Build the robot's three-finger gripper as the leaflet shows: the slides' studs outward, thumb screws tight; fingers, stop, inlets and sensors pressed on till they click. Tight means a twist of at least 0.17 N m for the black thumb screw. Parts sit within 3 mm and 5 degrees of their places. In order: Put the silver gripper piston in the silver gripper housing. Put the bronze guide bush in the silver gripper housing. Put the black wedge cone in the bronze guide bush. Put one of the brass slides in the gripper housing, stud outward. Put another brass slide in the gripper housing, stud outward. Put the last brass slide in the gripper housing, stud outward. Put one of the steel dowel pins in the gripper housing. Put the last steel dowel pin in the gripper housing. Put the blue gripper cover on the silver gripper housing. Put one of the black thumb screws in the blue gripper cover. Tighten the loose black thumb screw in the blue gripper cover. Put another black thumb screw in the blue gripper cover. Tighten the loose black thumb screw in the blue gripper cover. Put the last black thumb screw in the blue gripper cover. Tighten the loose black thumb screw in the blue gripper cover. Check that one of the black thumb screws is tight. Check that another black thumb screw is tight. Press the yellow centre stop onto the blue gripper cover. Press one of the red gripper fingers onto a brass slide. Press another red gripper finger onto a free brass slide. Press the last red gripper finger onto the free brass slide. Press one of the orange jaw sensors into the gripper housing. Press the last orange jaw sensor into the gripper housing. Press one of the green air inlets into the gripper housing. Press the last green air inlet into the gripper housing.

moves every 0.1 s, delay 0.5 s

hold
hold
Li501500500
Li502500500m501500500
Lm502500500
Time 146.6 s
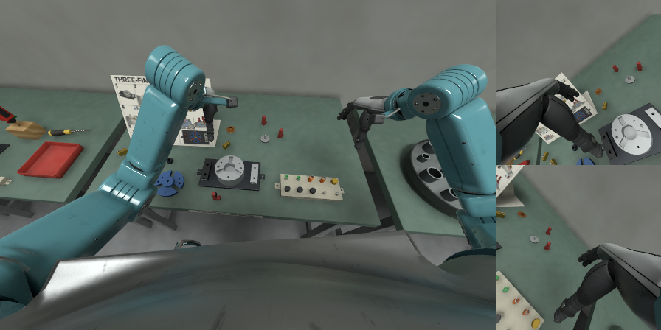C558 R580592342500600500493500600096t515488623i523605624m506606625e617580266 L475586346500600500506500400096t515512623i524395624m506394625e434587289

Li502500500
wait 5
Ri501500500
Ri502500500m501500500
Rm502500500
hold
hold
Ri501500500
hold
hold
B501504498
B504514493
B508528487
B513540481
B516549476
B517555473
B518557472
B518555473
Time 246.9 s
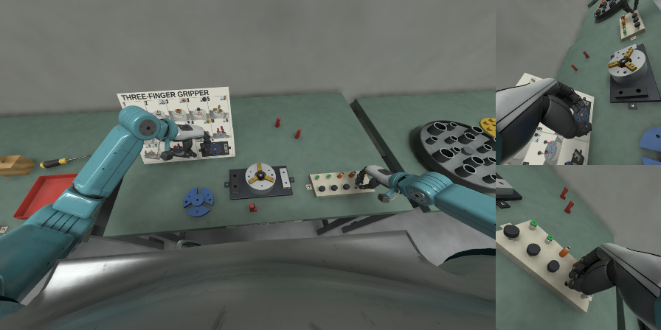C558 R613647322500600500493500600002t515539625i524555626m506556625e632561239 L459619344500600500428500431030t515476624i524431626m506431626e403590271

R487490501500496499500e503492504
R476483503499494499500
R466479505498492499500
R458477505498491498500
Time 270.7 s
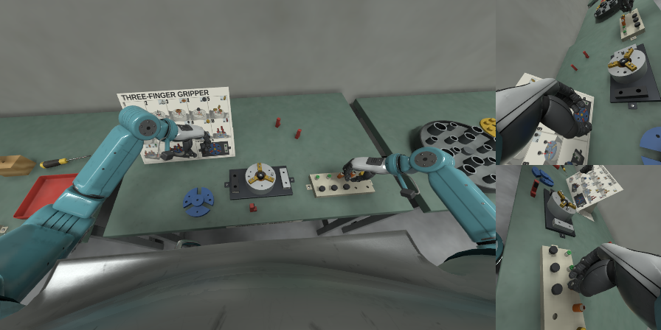C558 R596637325505600502420503560002t516538624i524554626m507555626e620582242 L459619344500600500428500431030t515476624i524431626m506431626e403590271

R442496504499482497500
R442498503499481497500
R443499503499481497500
R443502503499482497500
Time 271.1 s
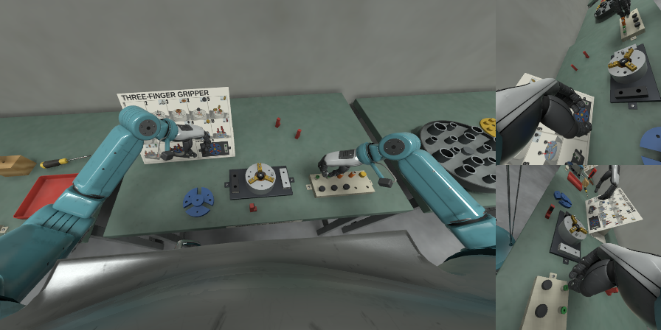C558 R572631327509600503407507537002t516538624i524554626m507555626e616586253 L459619345500600500428500431030t515476624i524431626m506431626e403590271

R442504502499482497500
R442504502498481497500
R442504503498481497500
R444505503498483497500e447496526
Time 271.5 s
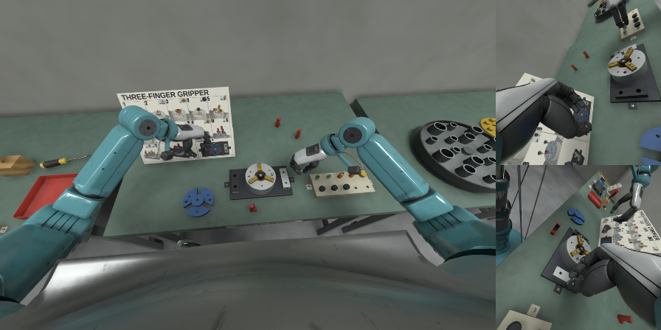C558 R548629329513599505401512510002t515538624i524554625m507555626e604591270 L459619344500600500428500431030t515476624i524431626m506431626e403590271

R450507502499485497500e450494520
R467512501499489498500e466496511
R484515501
R495513500500499500500
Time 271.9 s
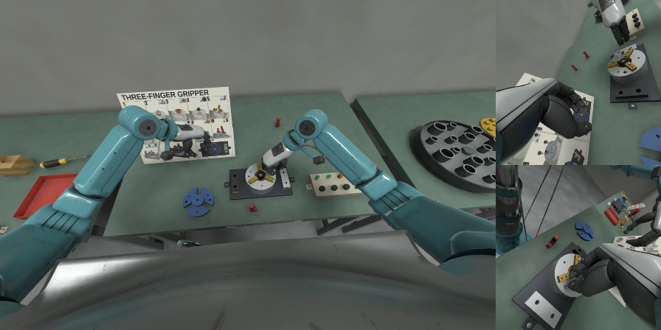C558 R524630330516598506403517483002t515538624i524554625m507555626e586593285 L459619344500600500428500431030t515476624i524431626m506431626e403590271

R499506500
R500502500
R501501501
hold
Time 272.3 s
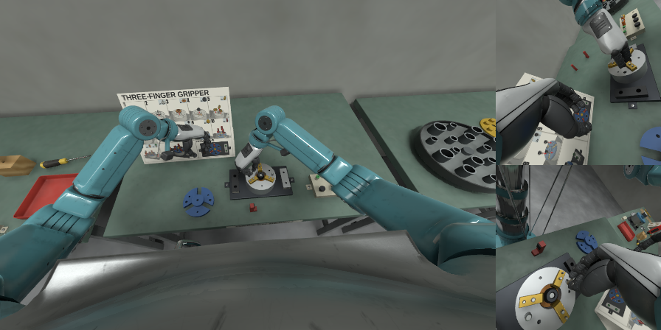C558 R504634332520598508410521461002t515538624i524554625m507555626e567591294 L459619345500600500428500431030t515476624i524431626m506431626e403590271

hold
hold
hold
R501504500500499501500
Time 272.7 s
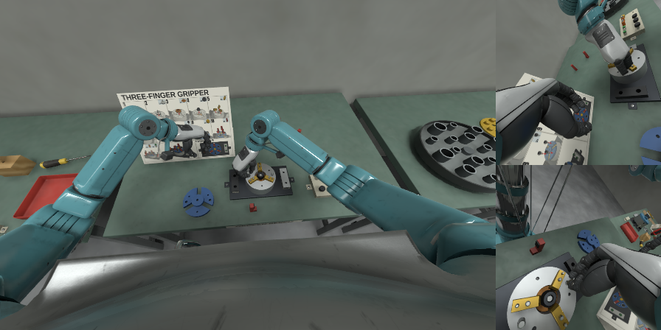C558 R502637332520598508411521461002t515538624i524554625m507555626e565591293 L459619344500600500428500431030t515476624i524431626m506431626e403590271

R501507500
R501506500
R500504500
R499503499
R497502498m499496498
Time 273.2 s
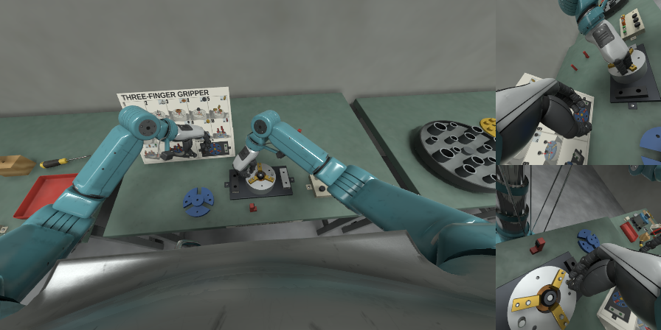C558 R503637332520598508410521461002t515538624i524554625m507555626e565591293 L459619344500600500428500431030t515476624i524431626m506431626e403590271

R496502498
R497502498500500501500
R501501500498500505500
R504501502495500510500
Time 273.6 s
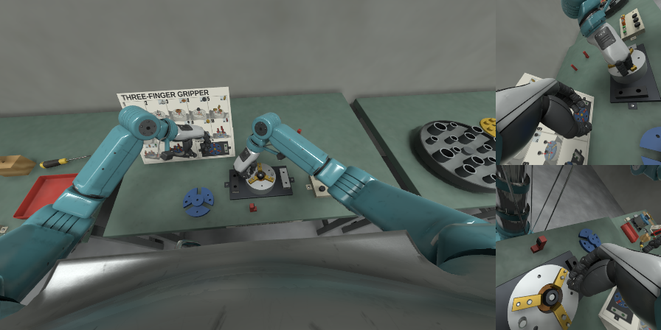C558 R503640332519598508411520460002t515538624i524554625m507555626e565592293 L459619344500600500428500431030t515476624i524431626m506431626e403590271

R506502503494500513500
R507503503495500513500
R505503502497500508500
R502503501
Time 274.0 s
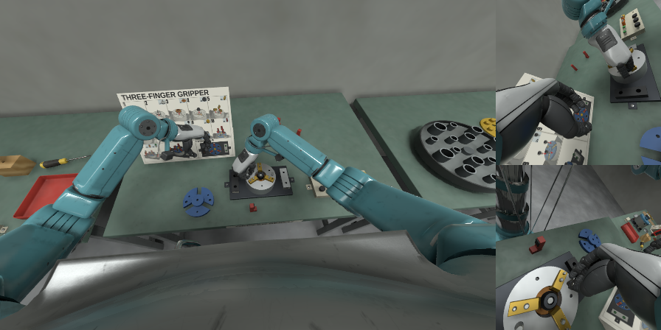C558 R502640331518598508411520460002t515538624i524554625m506554625e565592292 L459619344500600500428500431030t515476624i524431626m506431626e403590271

R500503501
hold
R500501500
hold
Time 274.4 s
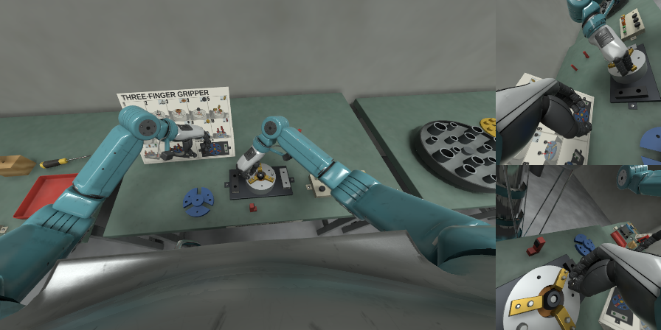C558 R503641332502600501409502459002t515538624i524554625m506554625e568593291 L459619344500600500428500431030t515476624i524431626m506431626e403590271

hold
hold
hold
Rt500502500i500499500m500499500 L498504494500503500500t500505500i500495500m500495500
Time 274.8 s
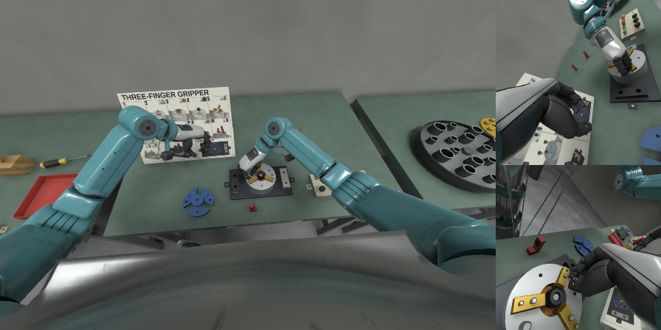C558 R504642332499600500409499459002t515538624i524554625m506554625e568594290 L459619344500600500428500431030t515476624i524431626m506431626e403590271

Rt501500500i500499500m500499500 L496509487500506500500t500510500i500489500m500489500
Rt500499500i500501500m500501500 L494515476500511500500t500511500i500489500m500488500
Rt500498500i500502500m500502500 L492520468499515500500
Rt500498500i500503500m500503500 L490524462499517500500
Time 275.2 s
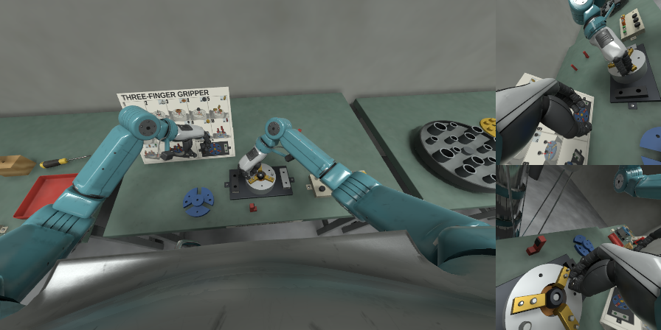C558 R504642332500600500409500459002t515538624i524554625m506554625e568594290 L459619344500600500428500431030t515476624i524431626m506431626e403590271

Rt500497500i500504500m500503500 L490525460499518500500
Rt500492500i500510500m500509500 L490526459500519499500
R500498500t500499500i500503500m500502500 L490526460500519499500e487498473
R500491500t500496500i500506500m500506500 L491527464499517500500
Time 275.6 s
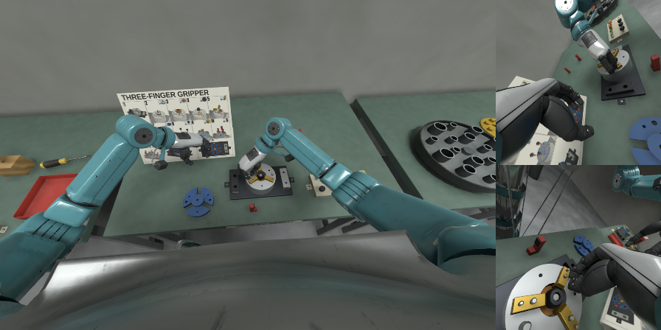C558 R504642332500600500409500459004t515536625i524554626m506555626e568594290 L457624337500600501420500439050t515485624i524421626m506420626e400590267

R504483501500502500500t500494500i500507500m500507500 L495528471499515500500
R516479506500508500500 L500525485499510500500
R530478510499514500500 L503520498
R539479512499518500500 L504512503
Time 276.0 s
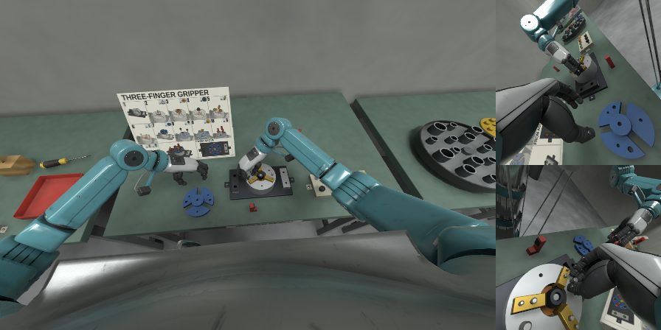C558 R504642332500600500409500459015t515531625i524561626m506561626e568594290 L452634321500600500407500463054t515487624i524419626m506418626e392589255

R542480513500519500500 L503506503
R542479513500519500500
R542479513500520500500
R542481513500520500500
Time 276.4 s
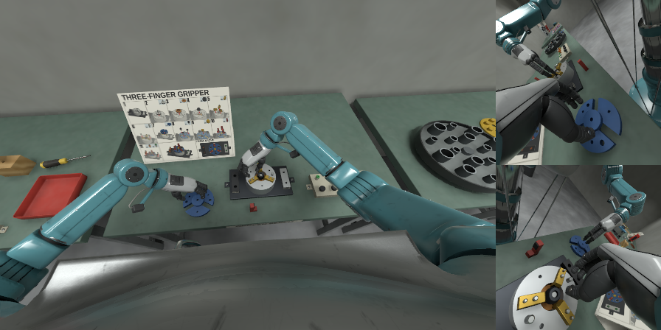C558 R508635334500600500406500466027t515526625i524568626m506568626e572593290 L451645311501600500402500480054t515487624i524419626m506418626e390590249

R543484513499519500500
R543486513499519499500
R543489513500520499500
R543493513500520500500
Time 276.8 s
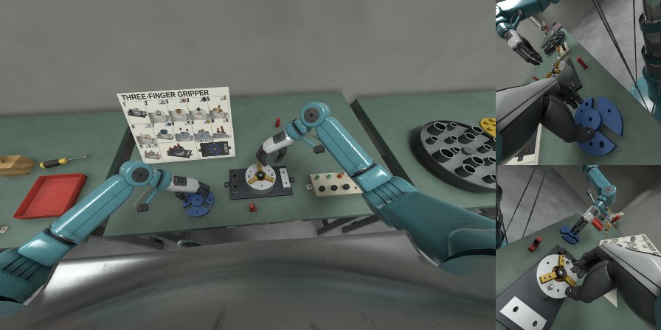C558 R526626339499600500400499493029t515525625i524569626m506569626e585592286 L452647312500600499402500480054t515487624i524419626m506418626e392591250

R543496512500520500500e516497486
R542500512500519499500
R539503512500517499500
R530504510500513500500
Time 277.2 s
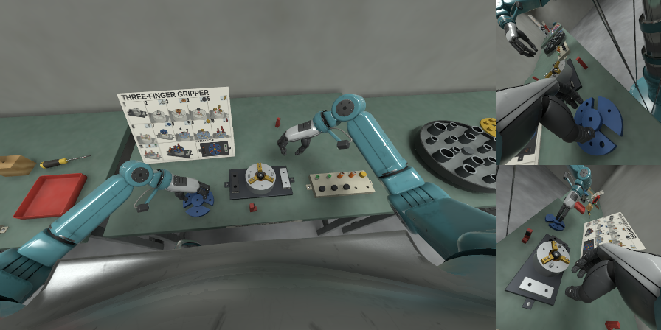C558 R544619344500600499402500522029t515525625i524569626m506569626e597590281 L452647312500600499402500480054t515487624i524419626m506418626e392591250

R519503506501509500500
R509502503501505499500
R503501501500502499500
hold
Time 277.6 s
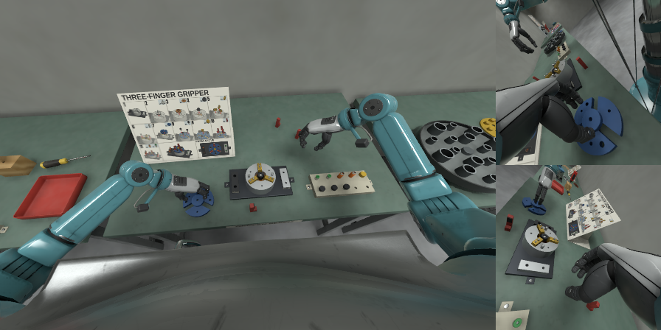C558 R562618349500600499413500549029t515525625i524569626m506569626e604588275 L452647312500600499402500480054t515487624i524419626m506418626e392591250

R500500500
hold
hold
L500506500
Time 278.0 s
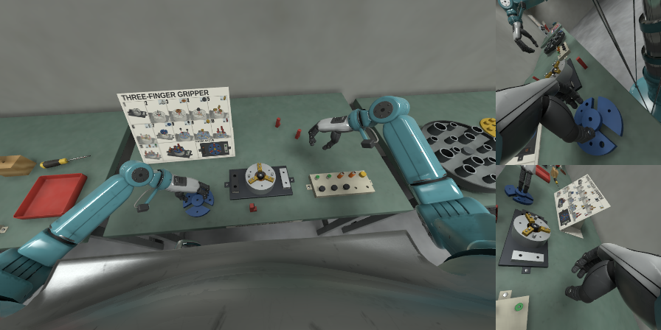C558 R569619351500600500419500559029t515525625i524569626m506569626e607587273 L452647312500600499402500480054t515487624i524419626m506418626e392591250

L500512500501500500500
L501516500
L501517500
L501515500
L500512500
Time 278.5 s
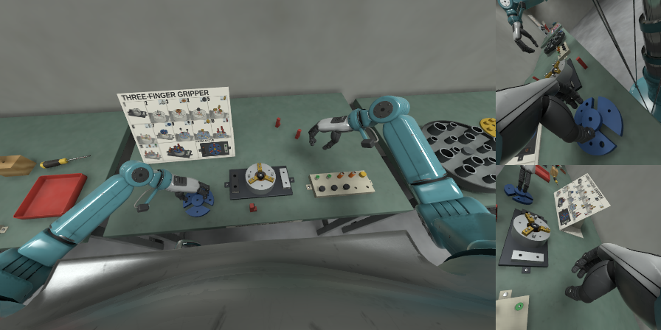C558 R569619351500600500419500559029t515525625i524569626m506569626e607587273 L452648312500600499402500480054t515487624i524419626m506418626e392591250

hold
hold
Lt500494500i500505500m500505500
hold
